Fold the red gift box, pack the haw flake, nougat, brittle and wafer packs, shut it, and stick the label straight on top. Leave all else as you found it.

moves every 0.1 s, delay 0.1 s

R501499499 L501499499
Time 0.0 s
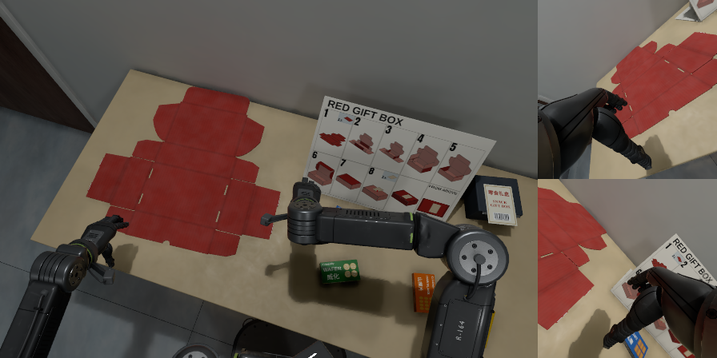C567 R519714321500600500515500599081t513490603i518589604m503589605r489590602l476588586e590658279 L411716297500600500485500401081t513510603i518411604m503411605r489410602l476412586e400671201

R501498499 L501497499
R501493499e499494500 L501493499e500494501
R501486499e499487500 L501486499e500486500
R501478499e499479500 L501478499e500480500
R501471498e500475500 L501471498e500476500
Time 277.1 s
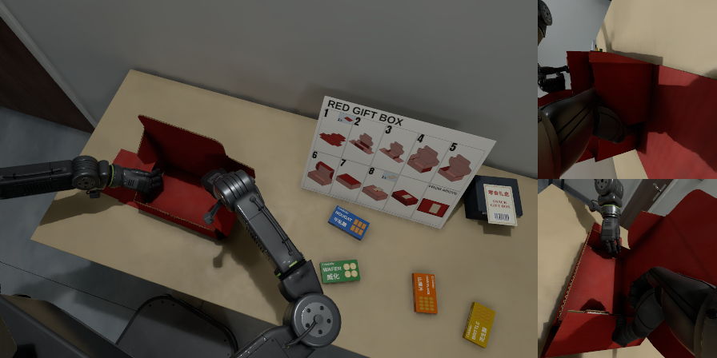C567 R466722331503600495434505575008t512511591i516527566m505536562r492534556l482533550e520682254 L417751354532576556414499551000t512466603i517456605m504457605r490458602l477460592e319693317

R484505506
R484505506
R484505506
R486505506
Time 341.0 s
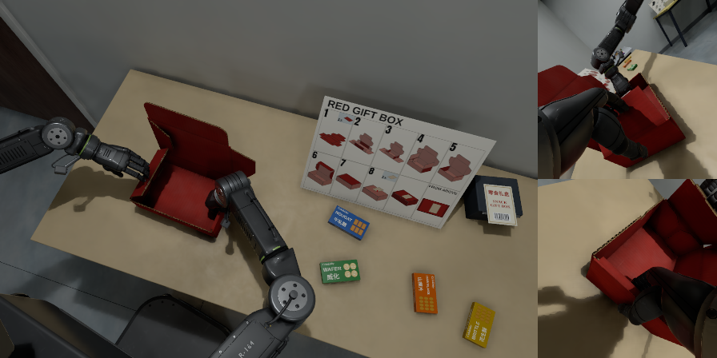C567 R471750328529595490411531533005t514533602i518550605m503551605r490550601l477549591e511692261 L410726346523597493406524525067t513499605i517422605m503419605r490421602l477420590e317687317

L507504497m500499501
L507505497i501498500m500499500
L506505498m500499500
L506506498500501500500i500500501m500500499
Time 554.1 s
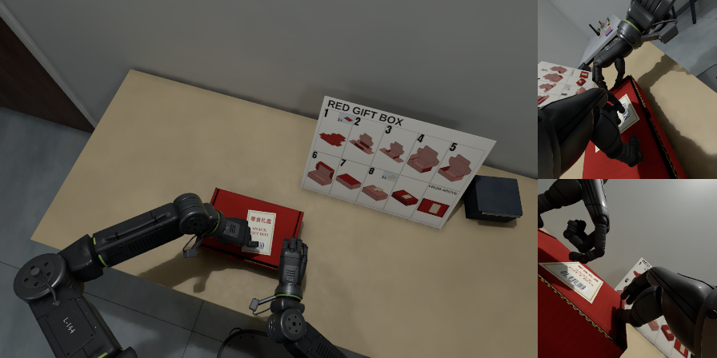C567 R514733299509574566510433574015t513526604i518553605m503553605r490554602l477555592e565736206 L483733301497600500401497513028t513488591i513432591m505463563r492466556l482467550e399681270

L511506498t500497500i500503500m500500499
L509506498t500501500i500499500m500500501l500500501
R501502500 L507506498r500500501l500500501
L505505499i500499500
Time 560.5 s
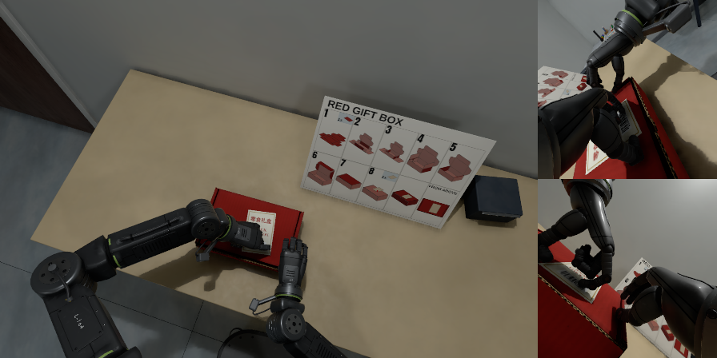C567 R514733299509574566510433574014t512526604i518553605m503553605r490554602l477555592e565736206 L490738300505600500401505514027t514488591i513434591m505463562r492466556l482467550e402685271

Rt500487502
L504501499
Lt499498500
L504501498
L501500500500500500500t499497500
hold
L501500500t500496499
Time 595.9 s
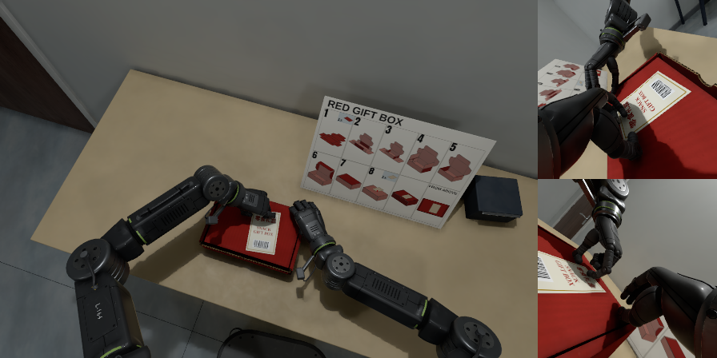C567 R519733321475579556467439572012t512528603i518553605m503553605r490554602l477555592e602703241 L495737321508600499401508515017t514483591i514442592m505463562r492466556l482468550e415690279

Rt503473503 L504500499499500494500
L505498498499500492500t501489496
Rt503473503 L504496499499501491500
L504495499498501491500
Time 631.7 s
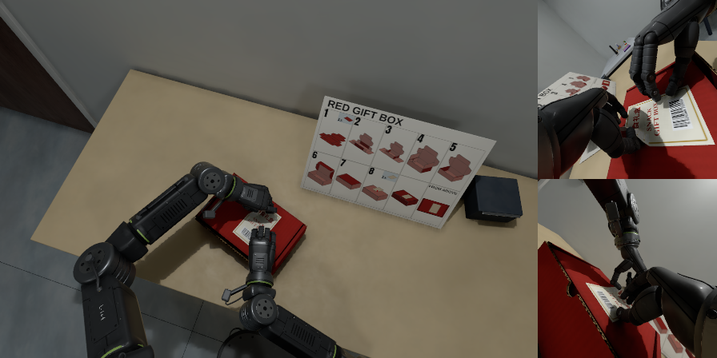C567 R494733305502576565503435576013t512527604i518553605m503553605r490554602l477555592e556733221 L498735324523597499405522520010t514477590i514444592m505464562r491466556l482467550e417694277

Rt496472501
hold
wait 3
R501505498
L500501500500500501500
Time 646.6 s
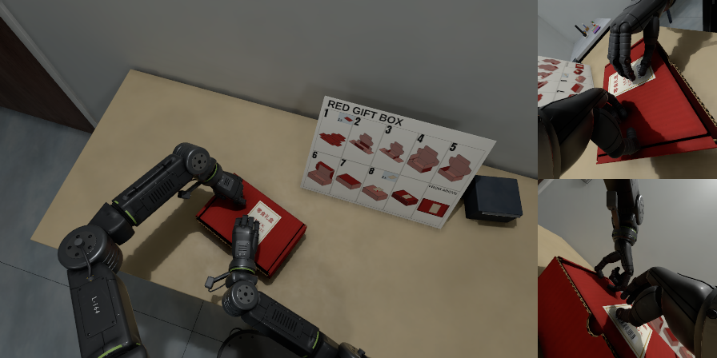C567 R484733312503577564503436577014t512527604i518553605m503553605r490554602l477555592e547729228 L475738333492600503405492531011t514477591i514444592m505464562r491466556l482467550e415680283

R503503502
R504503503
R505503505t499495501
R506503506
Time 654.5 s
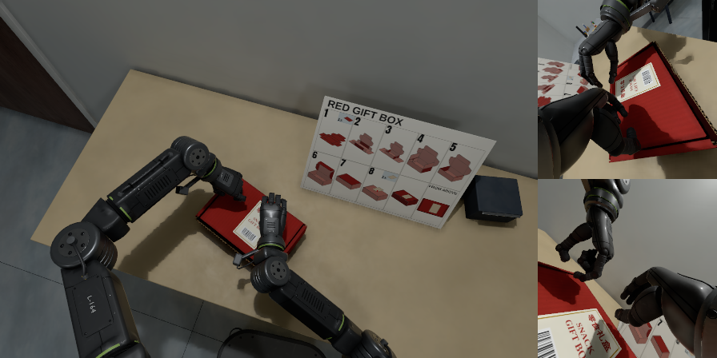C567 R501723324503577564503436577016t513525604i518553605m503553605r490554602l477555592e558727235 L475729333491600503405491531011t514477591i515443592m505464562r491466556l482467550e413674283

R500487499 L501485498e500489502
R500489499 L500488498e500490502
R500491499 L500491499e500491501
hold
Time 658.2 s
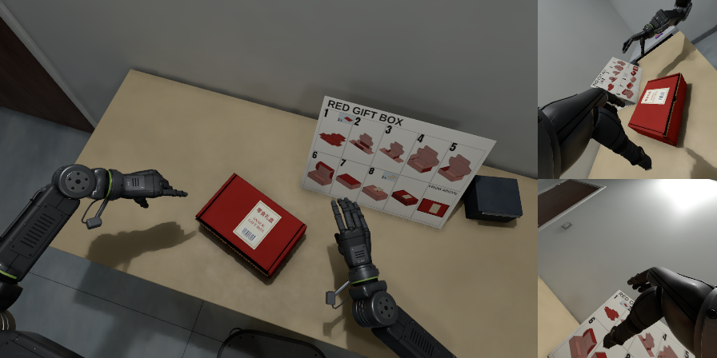C567 R540700306480555581487416553081t512490603i518589604m503589605r490590602l476588586e607715211 L441700320524597505405524481061t512511603i512411603m505464562r491466556l482467550e381661247

hold
L501499498
hold
hold
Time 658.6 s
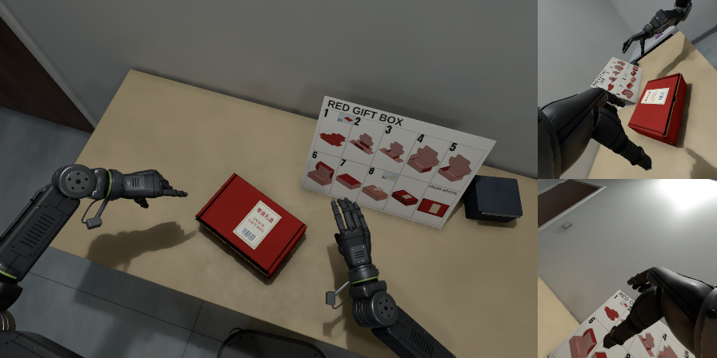C567 R540700306481555581487416553081t512490603i518589604m503589605r490590602l476588586e607715211 L441700320524597505405524481061t512511603i512411603m505464562r491466556l482467550e381661247

hold
hold
hold
hold
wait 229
done
